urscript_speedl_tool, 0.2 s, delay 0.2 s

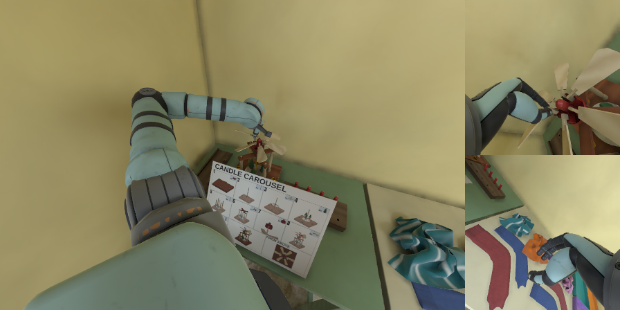R 613 344 -221, 9 100 2, 42 -5 91, 32, tips 13 17 104, 20 61 105, 6 62 105. L 87 398 562, -11 98 18, -49 11 -87, 0, tips 13 -33 104, 14 -45 106, 6 -38 53. Base. Head 61 41. Camera 678, -2 67 74, 100 4 0

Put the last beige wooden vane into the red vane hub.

speedl(in_tool([0.000, 0.000, 0.000, 0.00, 0.00, 0.00]), a=5) # right
rq_move(154) # right
set_thumb([0.000, 0.000, 0.000]) # right
set_index([0.000, 0.000, 0.000]) # right
set_middle([0.000, 0.000, 0.000]) # right
speedl(in_tool([-0.001, 0.005, 0.014, 0.00, 0.00, 0.00]), a=5) # left
rq_move(255) # left
set_thumb([0.000, 0.000, 0.000]) # left
set_index([0.000, 0.000, 0.000]) # left
set_middle([0.000, 0.000, 0.000]) # left
set_base([0.000, 0.000, 0.00])
set_head([0.00, 0.00])
